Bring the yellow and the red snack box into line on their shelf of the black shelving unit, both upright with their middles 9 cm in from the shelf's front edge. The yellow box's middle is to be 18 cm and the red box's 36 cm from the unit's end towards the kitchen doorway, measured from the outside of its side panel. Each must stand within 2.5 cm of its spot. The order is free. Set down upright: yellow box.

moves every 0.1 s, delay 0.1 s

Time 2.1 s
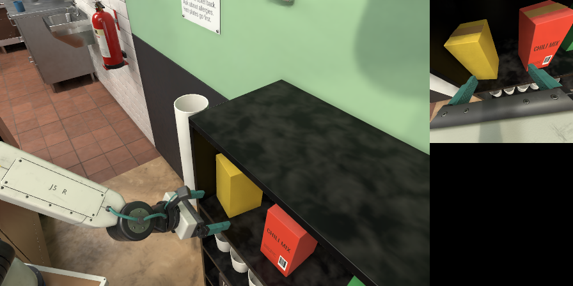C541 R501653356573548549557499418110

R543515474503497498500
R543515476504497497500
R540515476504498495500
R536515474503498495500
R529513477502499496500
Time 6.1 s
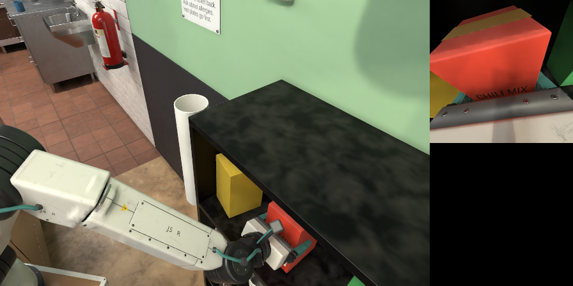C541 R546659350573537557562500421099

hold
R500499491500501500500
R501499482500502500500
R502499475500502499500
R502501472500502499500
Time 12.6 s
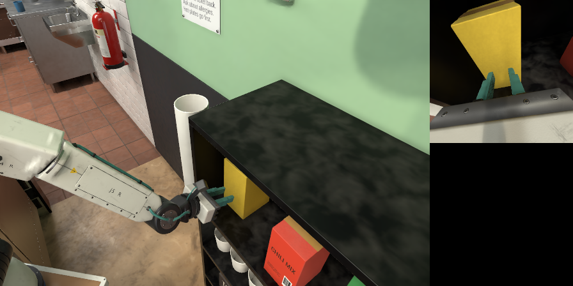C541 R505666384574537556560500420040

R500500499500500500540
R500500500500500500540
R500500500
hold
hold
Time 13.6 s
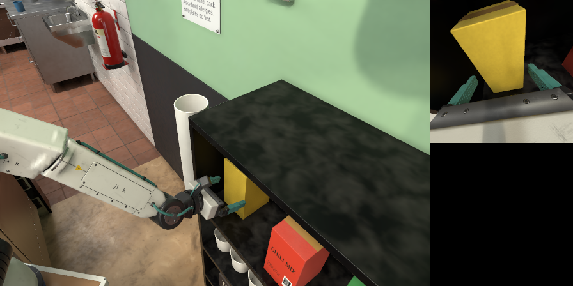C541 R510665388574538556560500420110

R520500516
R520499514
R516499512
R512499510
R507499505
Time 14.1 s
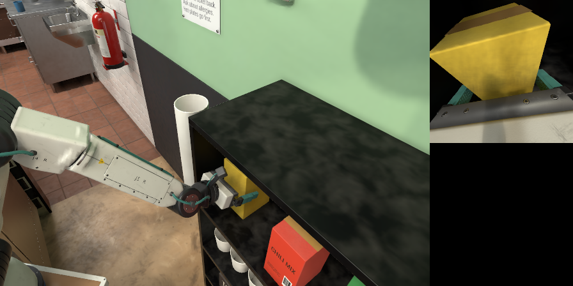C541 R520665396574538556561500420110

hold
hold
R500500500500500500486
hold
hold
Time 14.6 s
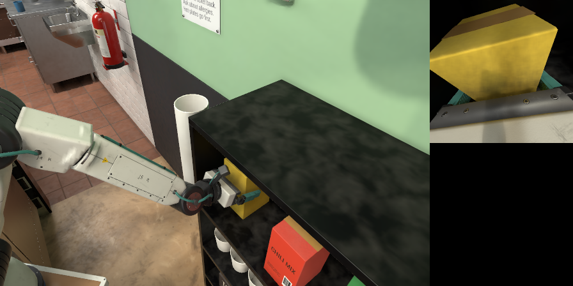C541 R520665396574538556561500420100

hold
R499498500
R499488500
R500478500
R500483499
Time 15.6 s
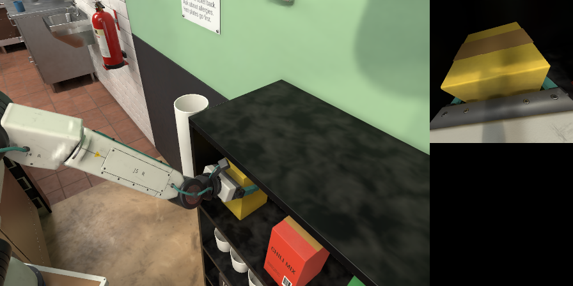C541 R520659396574538556561500420101

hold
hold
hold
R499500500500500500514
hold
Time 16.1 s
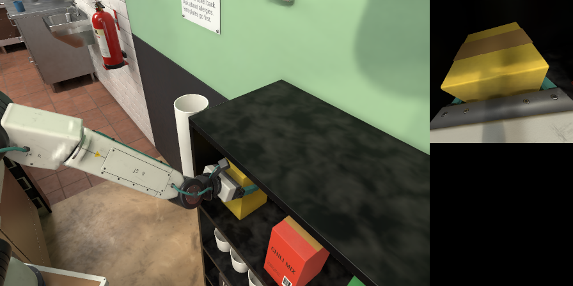C541 R520659396574538556561500420099

R500500500
hold
hold
hold
R500499500500500500486
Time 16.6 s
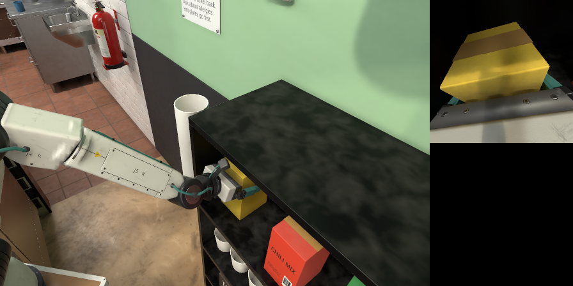C541 R520659396574538556561500420110

hold
hold
hold
hold
hold
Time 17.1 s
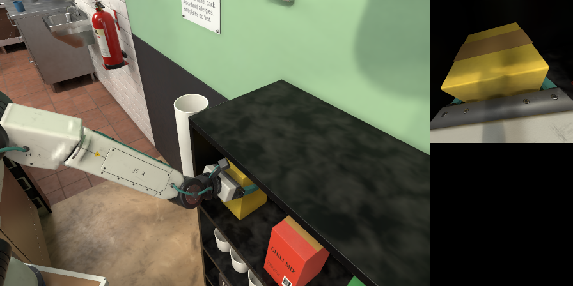C541 R520659396574538556561500420099

R500493499
R500486500
R500488500
R500495500
hold
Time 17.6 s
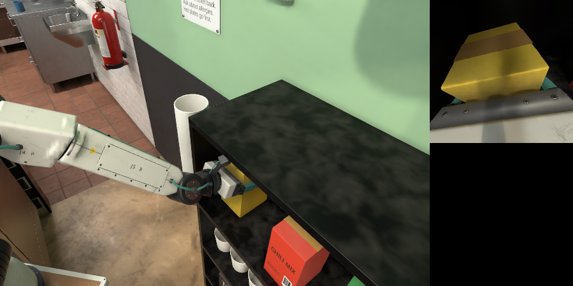C541 R520655396574538556561500420099

hold
R501499492
R502498483501501499500
R503498477
R503498473500501500500
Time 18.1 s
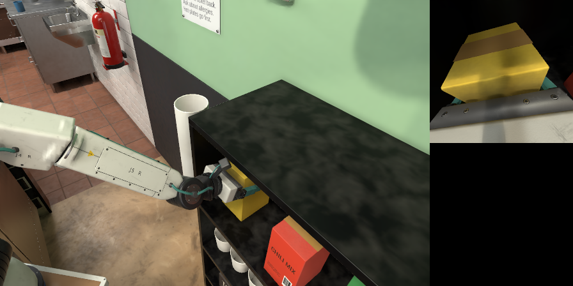C541 R521655390574537556560500420099

R504499470
R504500471500501500500
R503504476
R502507483500501499500
R501509491
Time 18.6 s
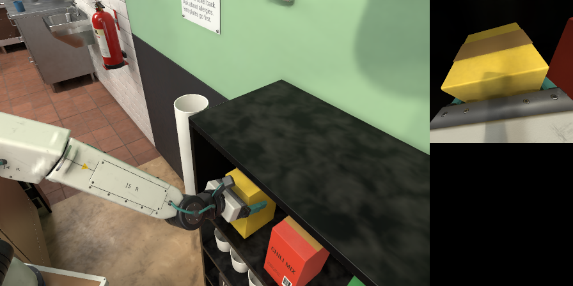C541 R523657376575537554559500419099

R500508497500501500511
R500504499
hold
hold
hold
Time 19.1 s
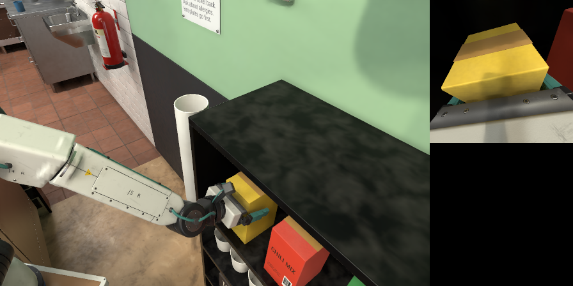C541 R523659375576537554558500419110

hold
hold
hold
R491500494
R481500488
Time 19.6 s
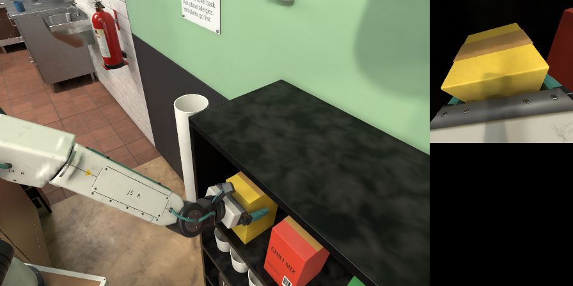C541 R520659373576537554558500419110

R475498484
R474497482501499499500
R471494479502499498500
R468493477502500498500
R464491475501499498500
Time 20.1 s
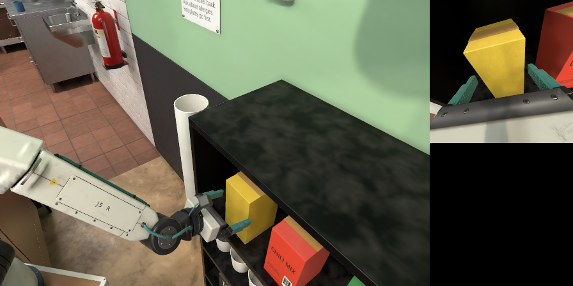C541 R504656362576534555559500419110

R461489473
R460490473
R461492475499500502500
R471495481498501503500
R483496488498501503500
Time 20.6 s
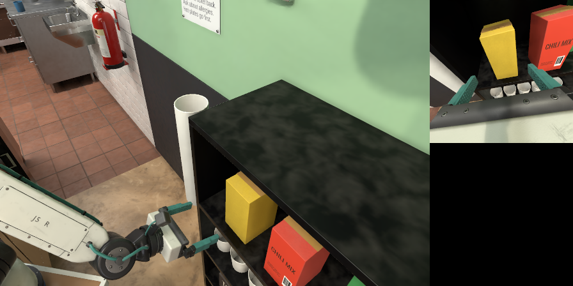C541 R486652350576535555559500419110

R493498494
hold
R500501500
hold
hold
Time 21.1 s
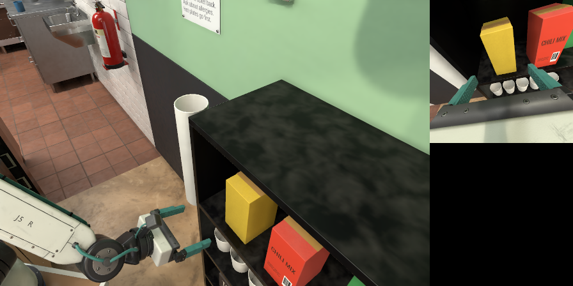C541 R484652348575537554558500419110

hold
hold
hold
hold
hold
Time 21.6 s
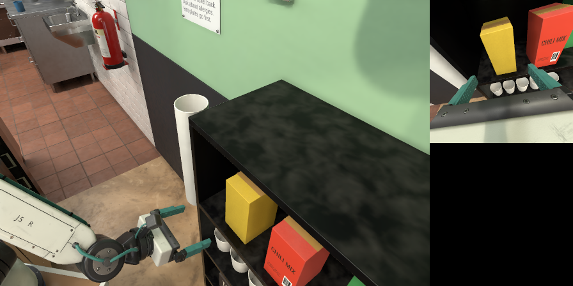C541 R484652348575537554558500419110

hold
hold
hold
hold
hold
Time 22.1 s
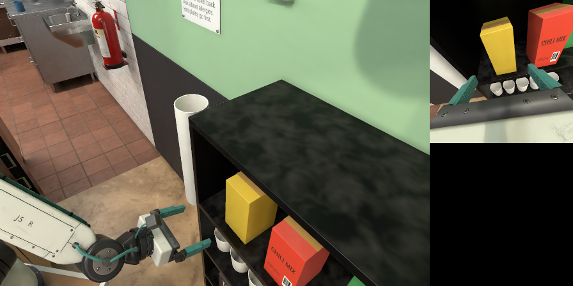C541 R484652348575537554558500419110

hold
hold
hold
hold
hold
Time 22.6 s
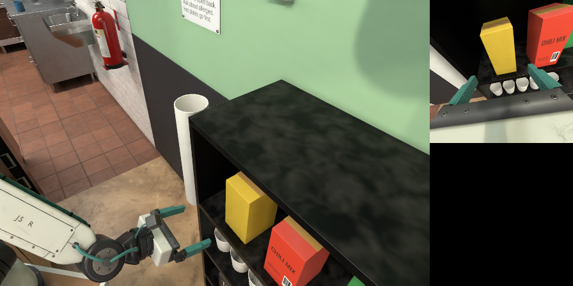C541 R484652348575537554558500419110

done
